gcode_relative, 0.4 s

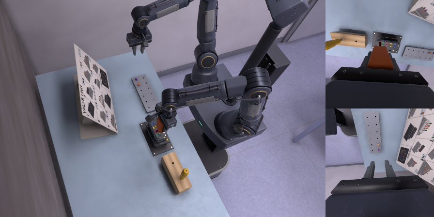R 383 -337 302, 0 0 -100, 100 -1 0, 29. L 424 60 255, 0 -1 -100, 4 -100 1, 42. Base. Camera 773 490 1349, -30 -40 -86, -90 42 12

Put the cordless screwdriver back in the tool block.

T2 G91 G1 X-0.6 Y-0.2 Z0.1 A0.0 B0.0 C0.0 S32.2
